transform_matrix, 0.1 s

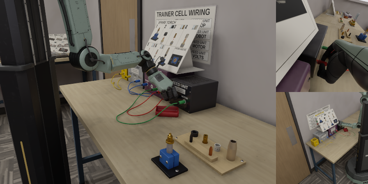R 477 255 41, 33 24 -91, 52 -85 -3, 1, tips 21 42 128, 25 69 130, 8 54 76, -13 52 67. Base. Camera 423 -795 430, -11 94 -32, 99 11 -1
matrix: 0.789 0.519 0.330 0.477 0.463 -0.854 0.237 0.255 0.404 -0.034 -0.914 0.041; gripper: 0.001; thumb: 0.021 0.042 0.128; index: 0.025 0.069 0.130; middle: 0.008 0.054 0.076; ring: -0.013 0.052 0.067
base: 0.000 0.000 0.000

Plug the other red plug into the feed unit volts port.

matrix: 0.790 0.517 0.329 0.477 0.462 -0.855 0.236 0.255 0.403 -0.034 -0.914 0.041; gripper: 0.002; thumb: 0.021 0.041 0.128; index: 0.024 0.070 0.130; middle: 0.008 0.054 0.075; ring: -0.013 0.052 0.068
base: 0.000 0.000 -0.001
